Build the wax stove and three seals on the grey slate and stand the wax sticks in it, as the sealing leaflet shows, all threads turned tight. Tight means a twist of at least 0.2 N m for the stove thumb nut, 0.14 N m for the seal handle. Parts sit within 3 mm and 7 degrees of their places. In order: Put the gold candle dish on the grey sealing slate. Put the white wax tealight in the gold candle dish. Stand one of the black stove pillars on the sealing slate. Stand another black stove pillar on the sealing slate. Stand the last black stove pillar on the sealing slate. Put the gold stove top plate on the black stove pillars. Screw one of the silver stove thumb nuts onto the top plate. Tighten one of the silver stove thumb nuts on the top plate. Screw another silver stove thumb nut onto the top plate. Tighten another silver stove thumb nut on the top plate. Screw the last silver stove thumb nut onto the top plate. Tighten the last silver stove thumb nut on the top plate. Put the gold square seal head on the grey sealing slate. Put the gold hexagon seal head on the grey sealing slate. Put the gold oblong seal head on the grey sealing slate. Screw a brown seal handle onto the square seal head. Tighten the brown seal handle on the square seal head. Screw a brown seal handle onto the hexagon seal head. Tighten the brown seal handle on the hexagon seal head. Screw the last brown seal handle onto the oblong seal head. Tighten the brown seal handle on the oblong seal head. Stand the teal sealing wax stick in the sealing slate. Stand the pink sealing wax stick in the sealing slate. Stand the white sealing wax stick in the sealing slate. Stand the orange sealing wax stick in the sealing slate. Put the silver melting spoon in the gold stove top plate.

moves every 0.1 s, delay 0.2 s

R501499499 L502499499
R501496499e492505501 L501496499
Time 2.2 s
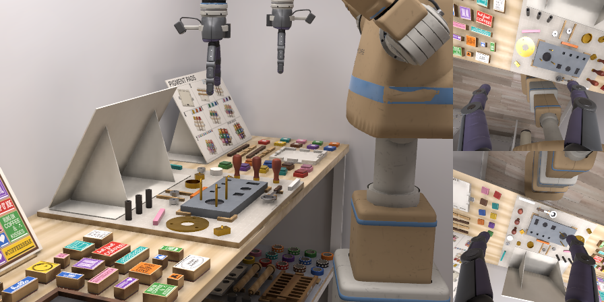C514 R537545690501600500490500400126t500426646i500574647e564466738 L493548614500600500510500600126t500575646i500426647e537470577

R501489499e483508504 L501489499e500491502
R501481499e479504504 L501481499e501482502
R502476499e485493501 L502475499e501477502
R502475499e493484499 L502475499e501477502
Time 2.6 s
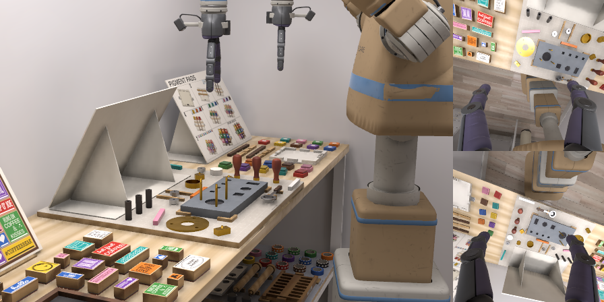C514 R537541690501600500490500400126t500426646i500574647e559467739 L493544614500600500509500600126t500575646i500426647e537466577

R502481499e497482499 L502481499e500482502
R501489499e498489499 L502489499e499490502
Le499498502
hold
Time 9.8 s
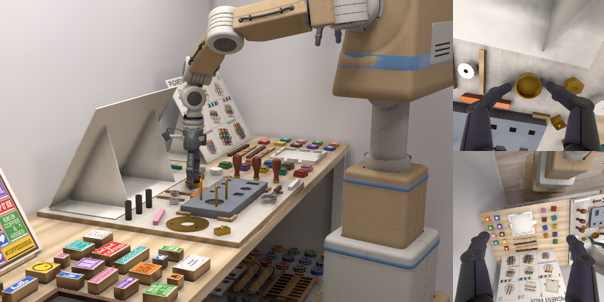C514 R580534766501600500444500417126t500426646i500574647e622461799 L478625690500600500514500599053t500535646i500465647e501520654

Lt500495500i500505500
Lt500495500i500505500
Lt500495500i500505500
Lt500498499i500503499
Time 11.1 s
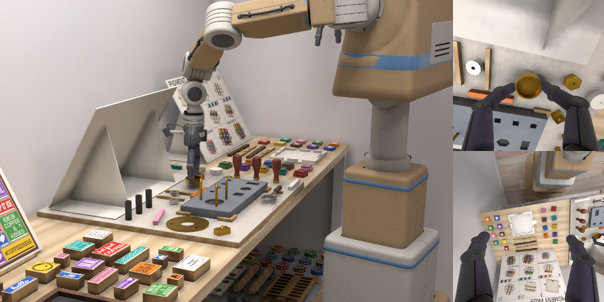C514 R580534766501600500444500417126t500426646i500574647e622461799 L479620687500600500515500599040t500528646i500472646e498515648

L517473447500508499500
L518473444500508499500e499484440
L518474444500508499500e506487438
L518474444499508499500e511490440
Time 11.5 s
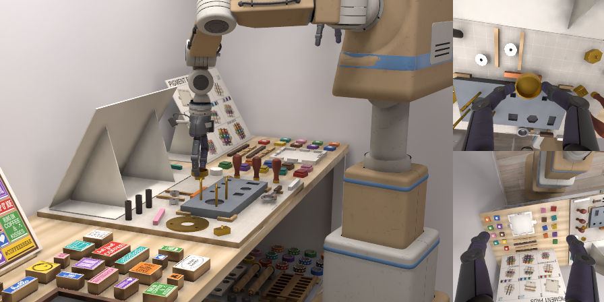C514 R580534765501600500444500417126t500426646i500574647e622461799 L486608664499600501526499596040t500528646i500472646e495506625

L518478447499508499500e516494445
L516485452499507499500e518500451
L513498462499506499500
L508512474499504500500
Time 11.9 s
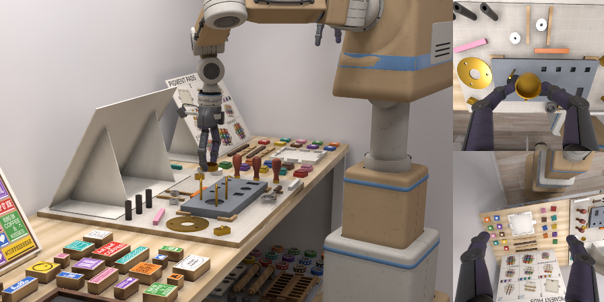C514 R580534765501600500444500417126t500426646i500574647e622461799 L491601645499600501535499594040t500528646i500472646e502504600

L505523486
L503528495
L502526499
L502520500500500500500
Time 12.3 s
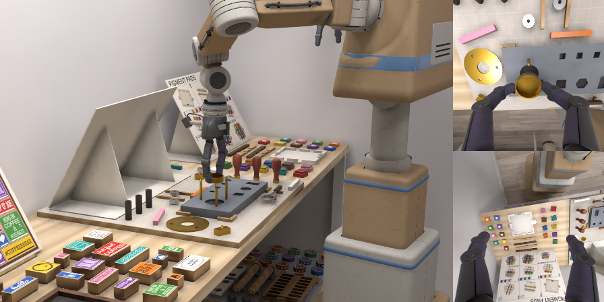C514 R580534765501600500444500417126t500426646i500574647e622461799 L493610638500600500539500592040t500528646i500472646e504508596

L501513500e499511504
L501508500
L502504500
hold
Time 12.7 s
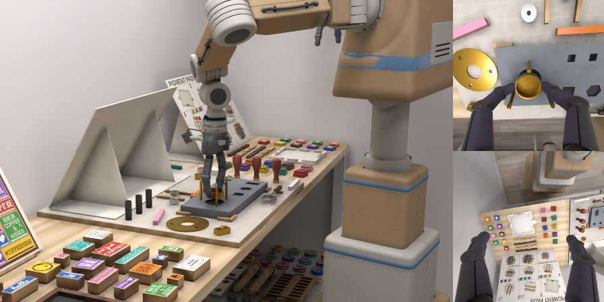C514 R580534765501600500444500417126t500426646i500574647e622461799 L493617638500600500539500592040t500528646i500472646e503512598

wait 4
L501498501
hold
L501498501
hold
hold
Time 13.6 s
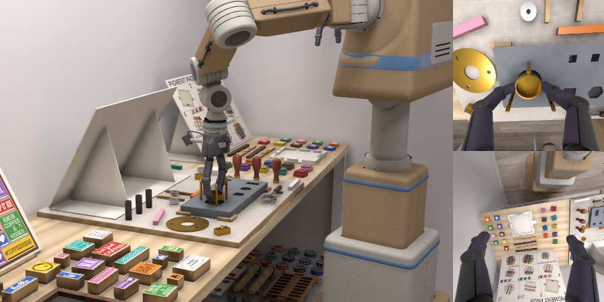C514 R580534765501600500444500417126t500426646i500574647e622461799 L493617638500600500539500592040t500528646i500472646e503512598

L501499501
L501501502
L502502502
L502502501
L501503500
L501503500
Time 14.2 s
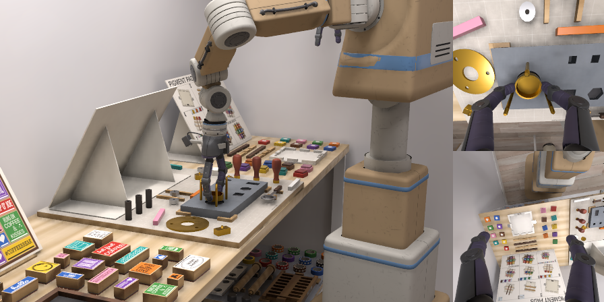C514 R580534765501600500444500417126t500426646i500574647e622461799 L493619639500600500539500592040t500528646i500472646e503513599

L502502500
L502501500
L501500500
hold
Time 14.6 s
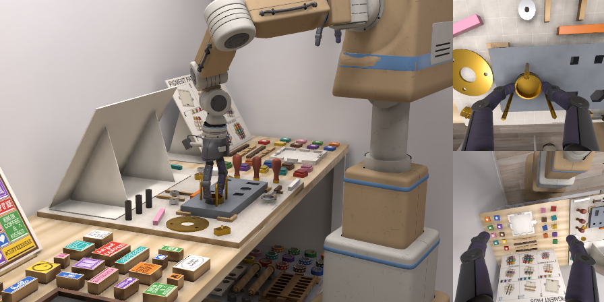C514 R580534765501600500444500417126t500426646i500574647e622461799 L493620639500600500539500592040t500528646i500472646e502514599

hold
L501499501500502500500t500494499i500508498
Lt500500501i500500501
L501498500500502500500t500502500i500498500
L501497500t500504500i500496500
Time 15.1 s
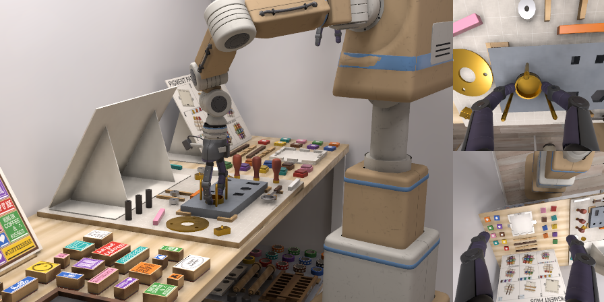C514 R580534765501600500444500417126t500426646i500574647e622461799 L493620639500600500540500592041t500529646i500471646e502514600

L501491500500499500500t500505499i500496499
L502482500500498500500i500497500
L502473500i500498500
L502468504t500501500
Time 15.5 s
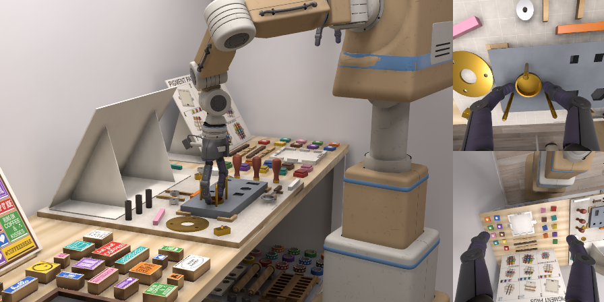C514 R580534765501600500444500417126t500426646i500574647e622461799 L493618639500600500540500592049t500533646i500468646e503512598

L501466515i500499500
L501470529499502500500
L500482547499504500500
L500494559499505500500
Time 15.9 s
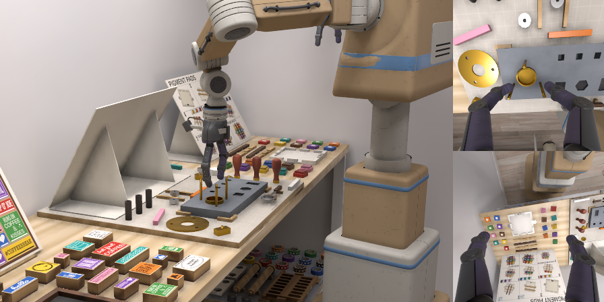C514 R580534765501600500444500417126t500426646i500574647e622461799 L493606643500600501540500592052t500535646i500466646e502507600

L501503566500506500500e483502567
L502506567501506500500
L502507568501506500500
L502507569500506500500
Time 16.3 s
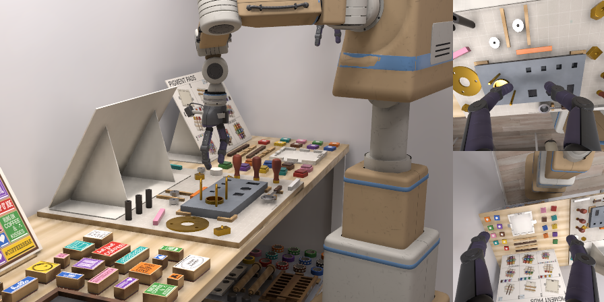C514 R580534766501600500444500417126t500426646i500574647e622461799 L493605667500600500547500588052t500535646i500466646e495508625

L502508567500506500500
L501508568501506501500
L501508565501506501500
L501508560501506501500
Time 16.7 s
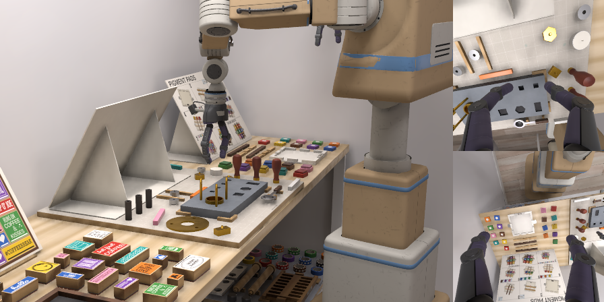C514 R580534766501600500444500417126t500426646i500574647e622461799 L494608695501600499554500584052t500535646i500466646e499512653

L501510548501505501500
L500511536501503501500
L499512520501502501500
L499513509
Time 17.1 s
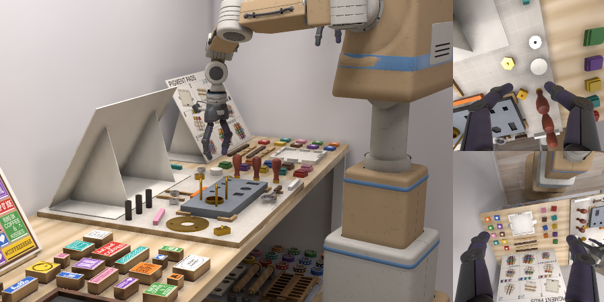C514 R580534766501600500444500417126t500426646i500574647e622461799 L494613720501600499560500580052t500535646i500466646e513517676

L500511500
L500508498
L500503497
hold
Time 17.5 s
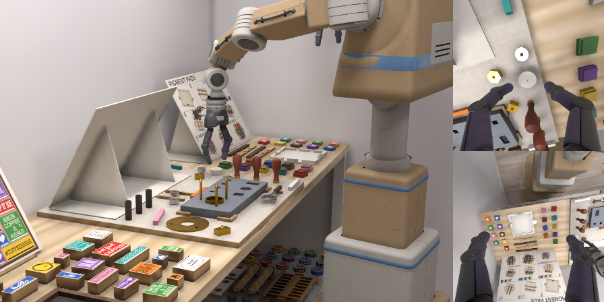C514 R580534766501600500444500417126t500426646i500574647e622461799 L494618723501600500561500579052t500535646i500466646e518522680

hold
hold
hold
hold
L501498496
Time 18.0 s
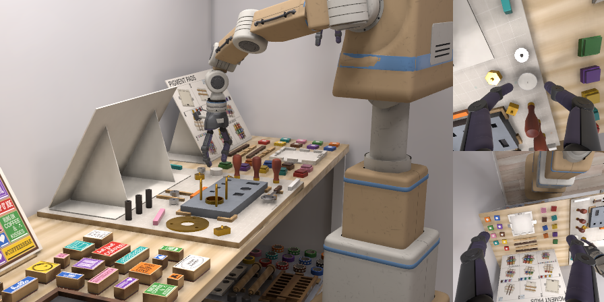C514 R580534766501600500444500417126t500426646i500574647e622461799 L494619722500600500561500579052t500535646i500466646e518522680

L501498495
hold
hold
hold
L502503498
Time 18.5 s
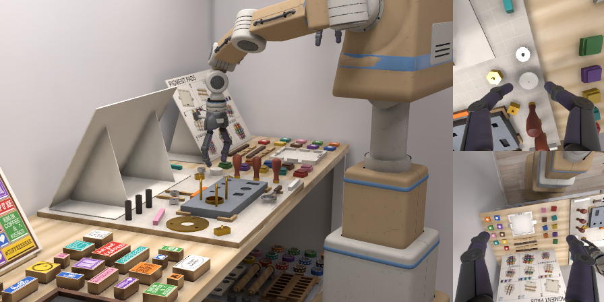C514 R580534766501600500444500417126t500426646i500574647e622461799 L494619722500600500561500579052t500535646i500466646e517522679

L502508498
L502512498
L501511498
L502508499
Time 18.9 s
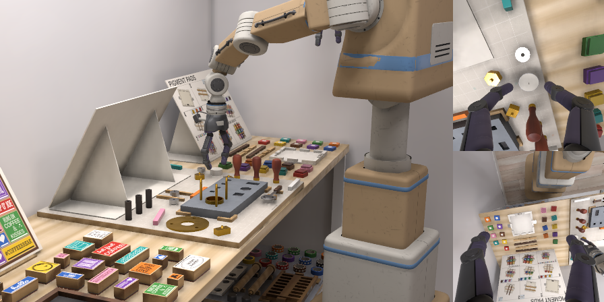C514 R580534766501600500444500417126t500426646i500574647e622461799 L494622722501600500561500579052t500535646i500466646e520525681

L501504499
hold
hold
hold
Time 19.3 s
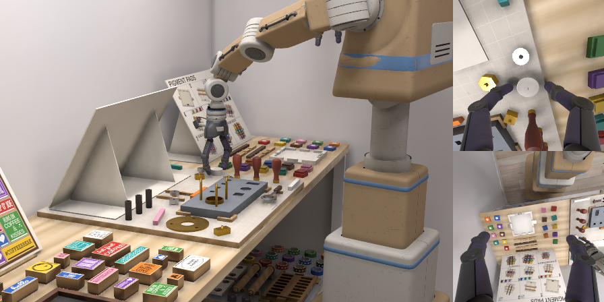C514 R580534766501600500444500417126t500426646i500574647e622461799 L494625722500600500561500579052t500535646i500466646e523528683

Lt500495500i500505500
hold
hold
L502498497t500496500i500505500
Lt500496500i500505500
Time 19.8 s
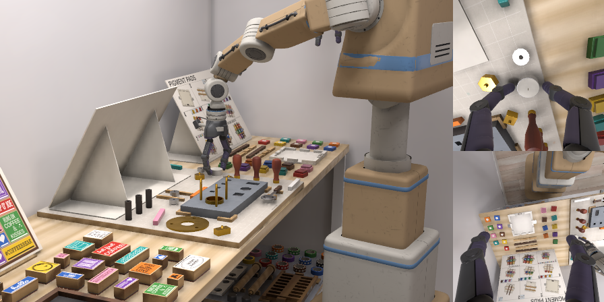C514 R580534766501600500444500417126t500426646i500574647e622461799 L494625722500600500561500579043t500530646i500470646e523528683

Lt500496500
Lt500496500i500504500
Lt500496500i500505500
Lt500498499i500504499
Lt500495499i500508498
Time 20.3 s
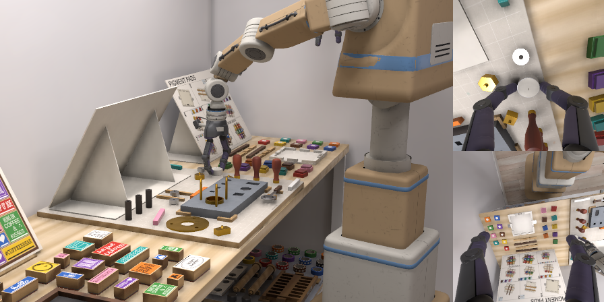C514 R580534766501600500444500417126t500426646i500574647e622461799 L494625722500600500561500579035t500526646i500475647e523528683

Lt500493498i500511497
hold
L502495497t500492498i500512497
L502490496
L501486488500499500500
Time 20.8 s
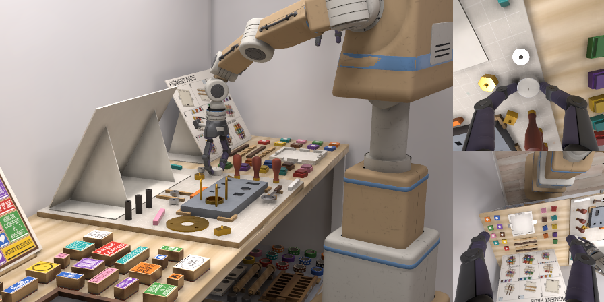C514 R580534766501600500444500417126t500426646i500574647e622461799 L494625722500600500561500579033t500526646i500476646e522528682

L501483476500498500500
L501481461500497500500
L501480448500496500500
L501481439500495499500
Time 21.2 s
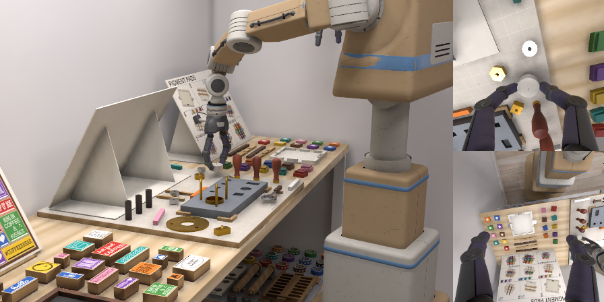C514 R580534766501600500444500417126t500426646i500574647e622461799 L494618711499600500558500581033t500525646i500476646e509520670

L502483436500494499500
L502484436500494499500
L501484435499494499500
L501484435499494498500
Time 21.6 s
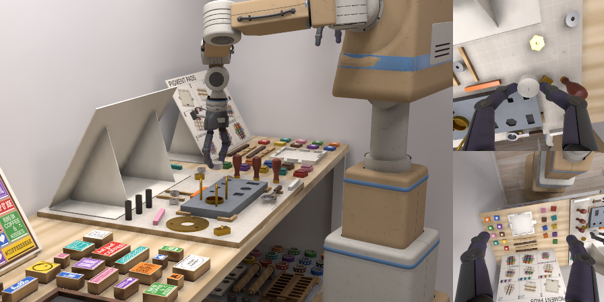C514 R580534766501600500444500417126t500426646i500574647e623461799 L494612689499600501553500585033t500525646i500476646e497515643

L501484436499494498500
L502484434499494499500
L502484436499494499500
L502486440499495499500
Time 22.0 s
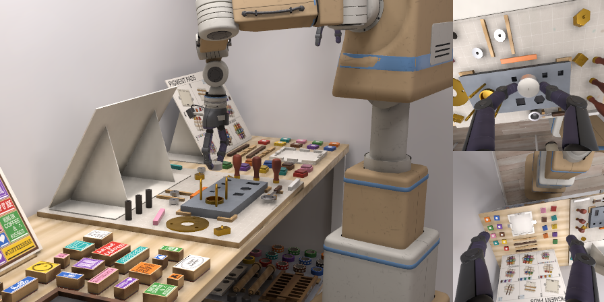C514 R580534765501600500444500417126t500426646i500574647e622461799 L493605663500600501546499589033t500525646i500476646e497510616

L502490447499496499500
L501497458499496499500
L501505472
L501514486499499500500
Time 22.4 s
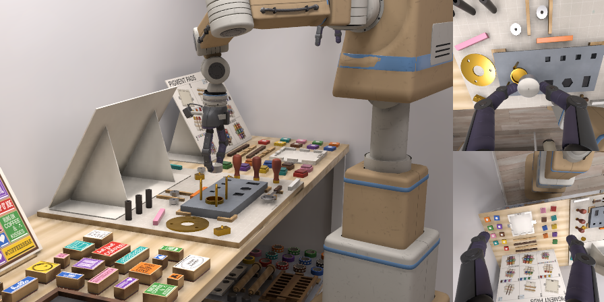C514 R580534765501600500444500417126t500426646i500574647e622461799 L493602641501600501540499592033t500525646i500476646e504508595

L502522495
L502524499
L501520501
L501513501
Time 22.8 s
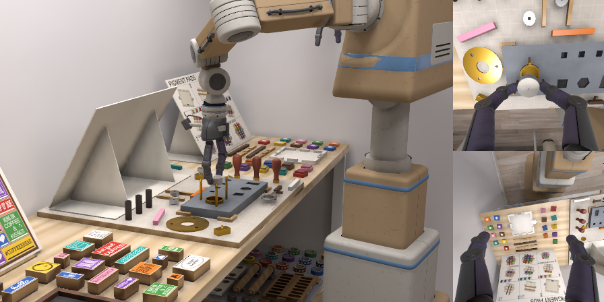C514 R580534765501600500444500417126t500426646i500574647e622461799 L493610638501600500539500592033t500525646i500476646e505511594

L502508500
L502504500
hold
hold
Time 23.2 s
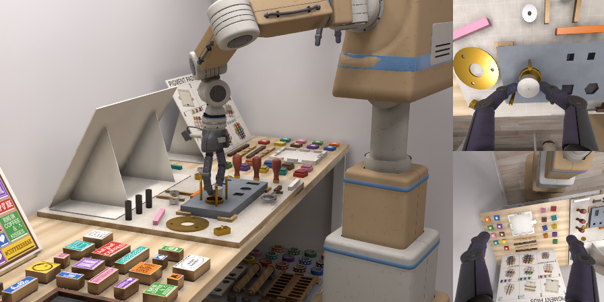C514 R580534765501600500444500417126t500426646i500574647e622461799 L493615638501600500539500592033t500525646i500476646e504513596

hold
L501499500
Le498498504
L501500503499500499500
L500500505498499499500
L500502503498499499500
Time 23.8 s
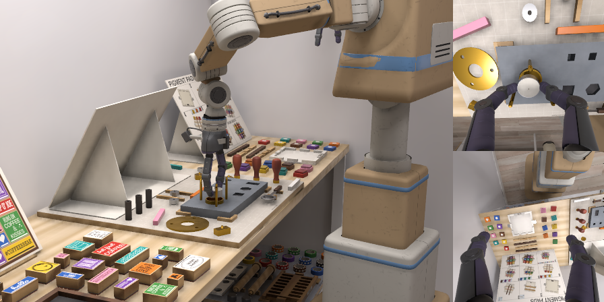C514 R580533765501600500444500417126t500426646i500574647e622461799 L493615638501600500539500592033t500525646i500476646e504513597

L501502502
L501503500
L501503500
L502504500
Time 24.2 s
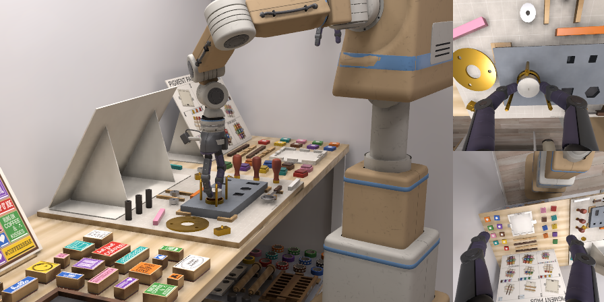C514 R580534765501600500444500417126t500426646i500574647e622461799 L493617639502600498538501593033t500525646i500476646e502514599

L502503500
L501502500
hold
hold
